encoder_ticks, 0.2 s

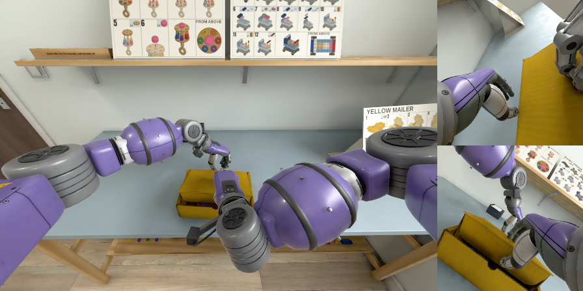R joints 119 26 -114 133 10 -96 113, 476 -4 104, 45 7 -89, 89 7 45, 45, tips 15 16 124, 21 76 125, 4 77 124, -13 72 121. L joints 109 22 -87 68 95 -50 -24, 624 -5 58, 0 0 -100, -44 90 0, 26, tips 15 -26 124, 21 -67 125, 4 -67 125, -12 -68 122. Torso joints 362. Base. Head 0 36. Camera 193 0 478, 81 0 -58, 0 -100 0
3398,2341,752,3566,2161,958,3334,45,15,16,124,21,76,125,4,77,124,-13,72,121,3293,2296,1058,2817,3126,1481,1774,26,15,-26,124,21,-67,125,4,-67,125,-12,-68,122,362,0,0,2048,2048,2453

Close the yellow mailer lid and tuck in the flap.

3397,2341,753,3561,2165,965,3332,32,15,20,124,21,76,126,4,76,125,-13,73,121,3292,2295,1059,2814,3127,1481,1772,26,15,-26,124,21,-68,125,4,-67,125,-13,-68,122,362,0,0,2048,2048,2453
